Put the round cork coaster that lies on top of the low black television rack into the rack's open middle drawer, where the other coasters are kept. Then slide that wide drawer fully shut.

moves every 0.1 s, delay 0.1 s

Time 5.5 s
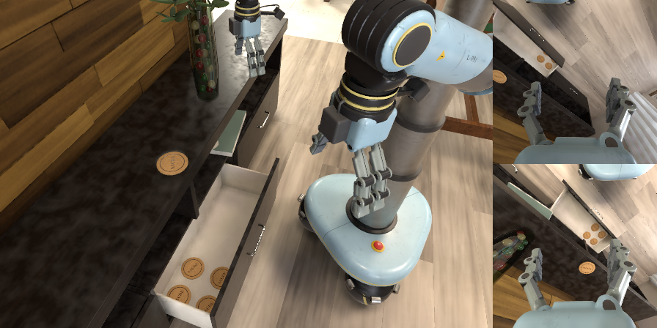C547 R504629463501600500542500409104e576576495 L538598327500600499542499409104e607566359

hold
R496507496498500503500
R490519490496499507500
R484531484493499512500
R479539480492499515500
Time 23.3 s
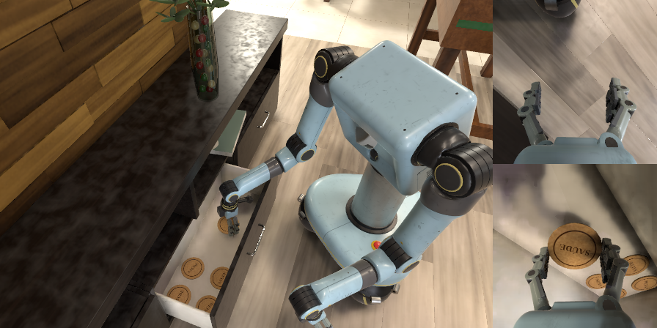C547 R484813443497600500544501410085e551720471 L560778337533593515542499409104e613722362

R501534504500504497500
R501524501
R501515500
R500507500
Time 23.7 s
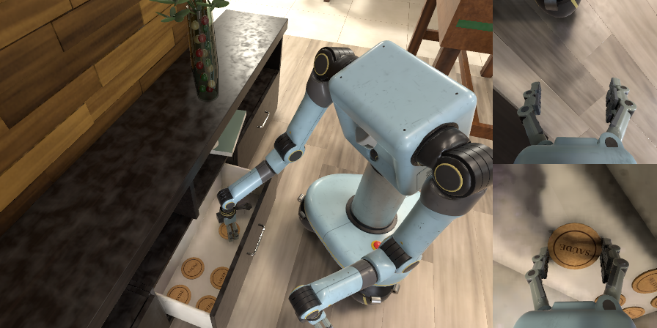C547 R484824445500600500541500409085e542717467 L560778337533593515542499409104e613722362

R500504500500499500515
hold
R501501500500500500500
hold
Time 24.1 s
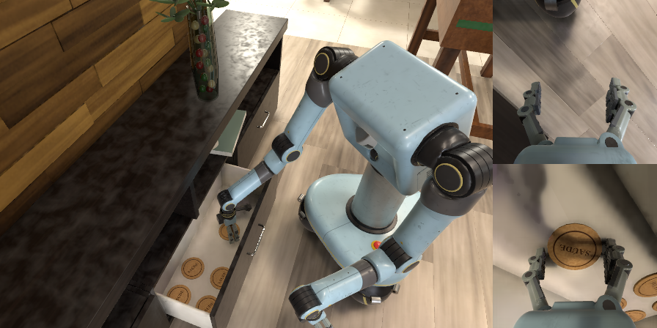C547 R484825445500600500541500409100e541716467 L560778337533593515542499409104e613722362

hold
R500500500
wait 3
R500485500
R501469500499501500460
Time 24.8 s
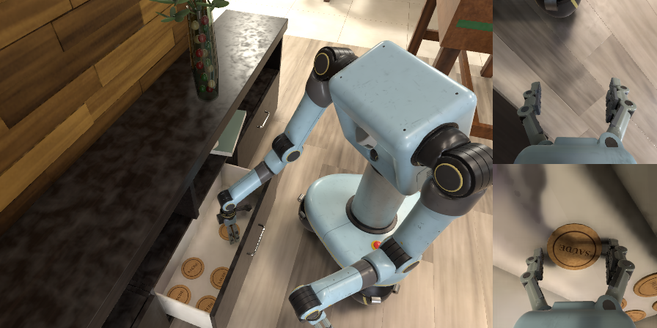C547 R484823444500600500541500409100e542717468 L560778337533593515542499409104e613722362

R503454502498503500460
R506449502497505500460
R508445503496507500500
R510445503495508500500
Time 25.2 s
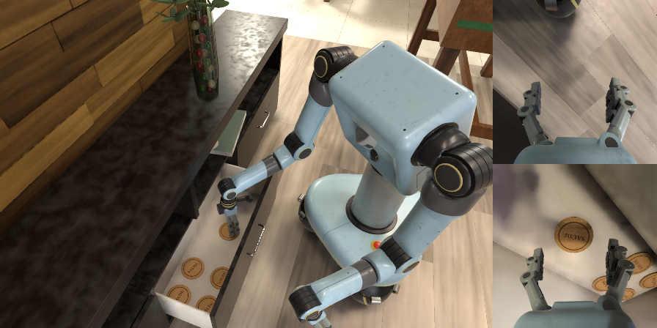C547 R485806445499600497537497407098e553720474 L560778337533593515542499409104e613722362

R512446503494509500460
R515447501494510501460
R519448501494511501460
R522448500493511501460
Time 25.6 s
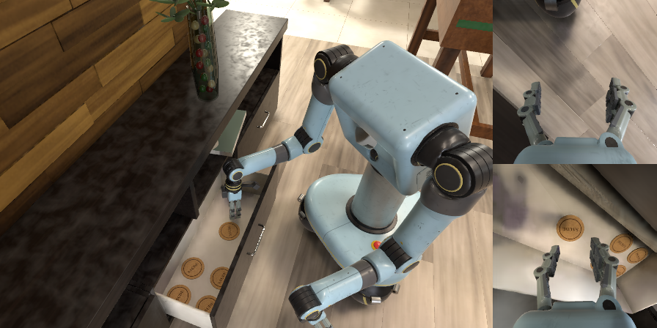C547 R491782445496599488523489403040e566722486 L560778337533593515542499409104e613722362

R524449500493511501460
R527451500493511501500
R531454499493512501500
R535458498493512501500
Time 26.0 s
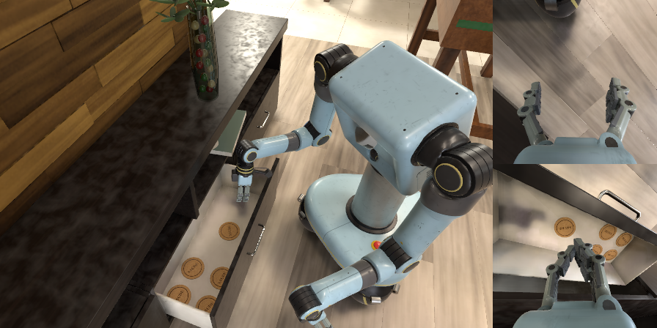C547 R500765445491598481510482402000e573720493 L560778337533593515542499409104e613722362

R542467496492512502500
R549480495492512502500
R552495495492513502500
R551508496493513502500
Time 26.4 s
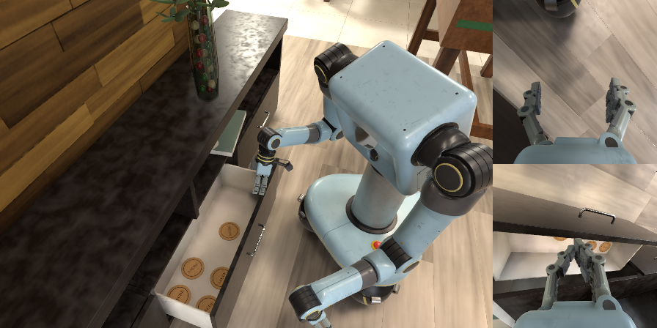C547 R519753444483594472492470405000e598715496 L560778337533593515542499409104e613722362

R544523503493513503500
R534533509494513504500
R521535512495511504500
R511530510496509503500
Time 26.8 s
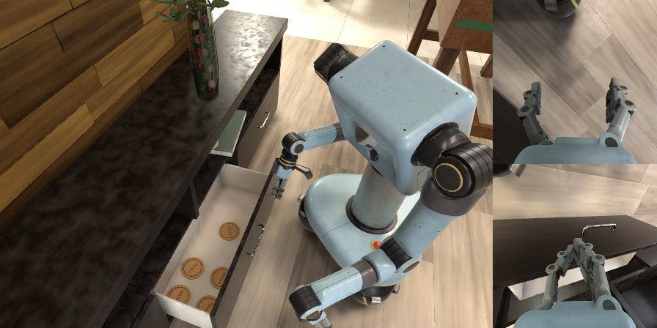C547 R534765446473591468478462410000e621703496 L560778337533593515542499409104e613722362

R503518507
hold
R500500501
hold
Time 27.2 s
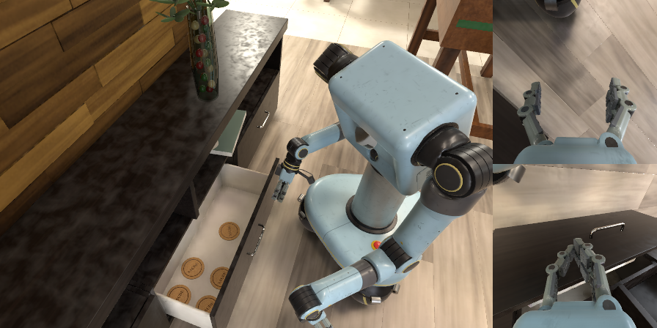C547 R534769448471590468475460412000e622702499 L560778337533593515542499409104e613722362

hold
R490500503500500501500
R480500507500500502500
R472500510501500503500
R470499511501500503500
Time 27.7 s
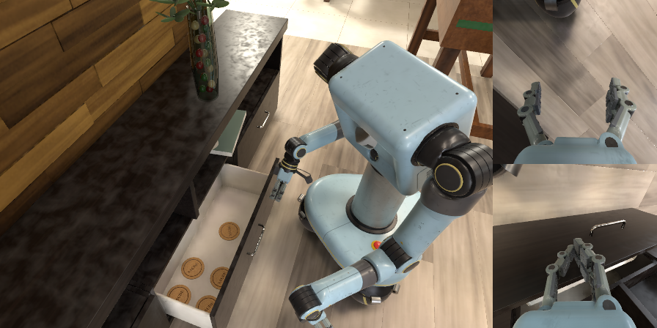C547 R529769449469590468475460412000e615704505 L560778337533593515542499409104e613722362

R465499512502500504500
R462499513502500505500
R462499514502501505500
R462499514501500505500
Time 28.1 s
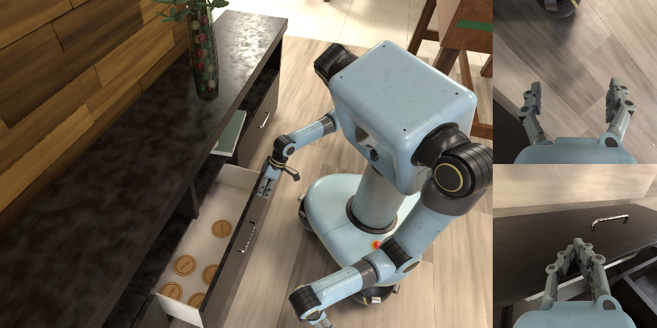C547 R518769454466589469477461411000e605707512 L560778337533593515542499409104e613722362

R462499514501500504500
R462499514502500504500
R462499514502501505500
R462499515502500505500
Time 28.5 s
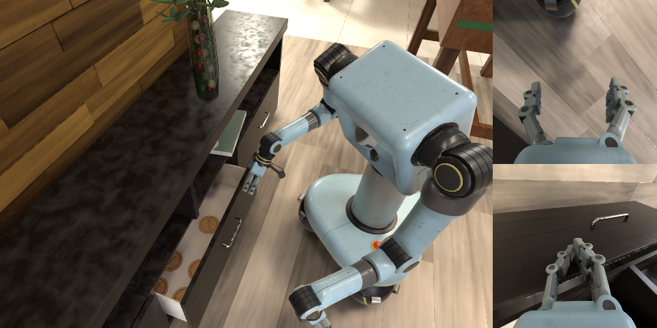C547 R501770460461587471479461410000e587707521 L560778337533593515542499409104e613722362

R464499514501500505500
R467499513502500504500
R475499510
R481499508501500502500
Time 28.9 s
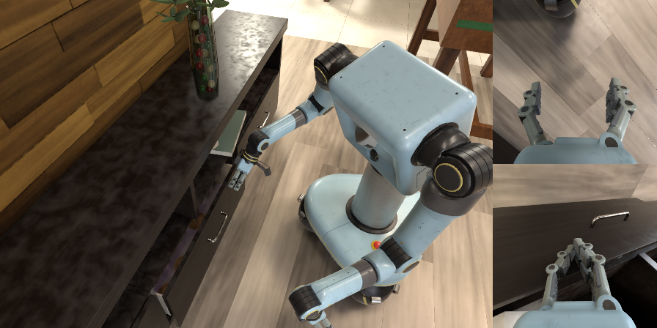C547 R487769465456586473481462409000e577707524 L560778337533593515542499409104e613722362

R486500506501501502500
R488500505501501502500
R493500503
R498499501500500501500
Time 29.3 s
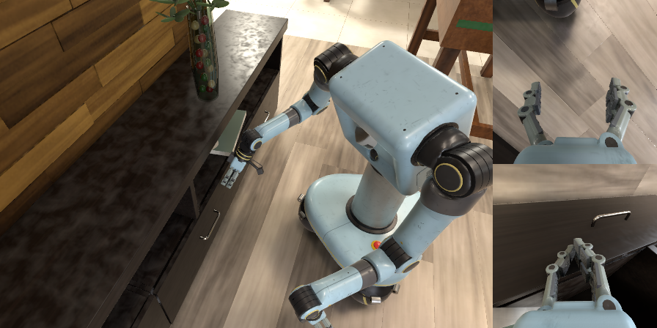C547 R481769467454585474481462409000e573707525 L560778337533593515542499409104e613722362

hold
hold
R498499501
R496499501
hold
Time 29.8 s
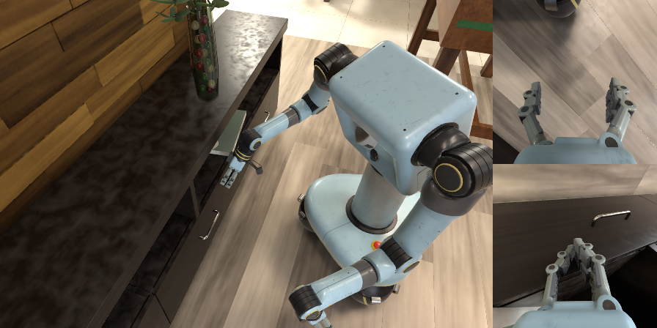C547 R481769467454585474482462409000e573707525 L560778337533593515542499409104e613722362

hold
hold
R506496498
R516492494500500501540
R531487489500500500540
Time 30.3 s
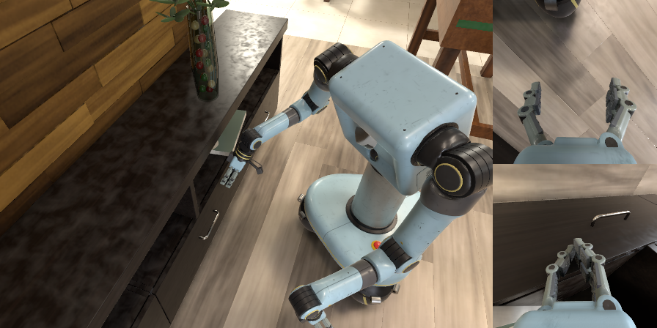C547 R484768467454585474482462409001e575706526 L560778337533593515542499409104e613722362

R538485485500500500540
R542484484500500500540
R541484484500500500540
R534486487500500500540
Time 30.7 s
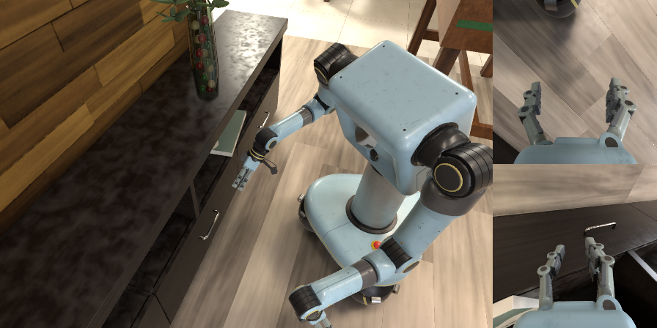C547 R499762461453585474482462409053e590706523 L560778337533593515542499409104e613722362

R524490491500500500540
R513495495500500500537
hold
hold
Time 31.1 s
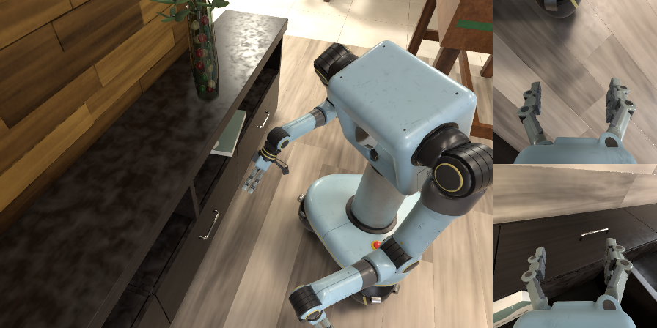C547 R506759458453584474482462409104e597705519 L560778337533593515542499409104e613722362

hold
hold
hold
hold
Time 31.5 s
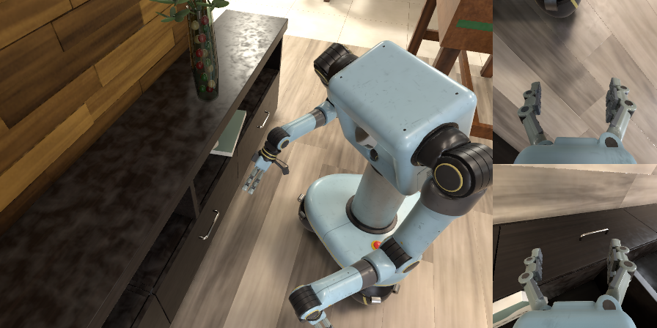C547 R506759458453585474482462409104e597705519 L560778337533593515542499409104e613722362

hold
hold
hold
hold
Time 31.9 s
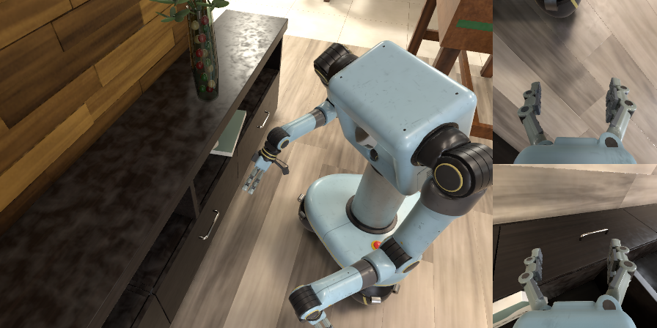C547 R506759458453585474482462409104e597705519 L560778337533593515542499409104e613722362

done
